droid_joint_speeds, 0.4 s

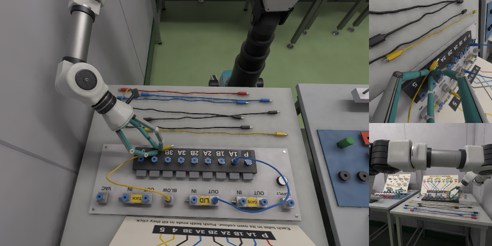R joints 80 84 -96 75 -46 60 125, 558 -472 46, 33 52 -79, 78 32 54, 9, tips 0 -11 199, 9 5 199, -9 6 199. Torso joints 312. Base. Camera 762 -381 654, -43 0 -90, 3 100 -1

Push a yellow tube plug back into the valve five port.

[0.13, -0.11, 0.01, -0.06, -0.31, 0.20, 0.41, 0.95, 0.000, 0.000, 0.000, 0.000, 0.000, 0.000, 0.000, 0.000, 0.000, 0.000, 0.000, 0.000, 0.000]
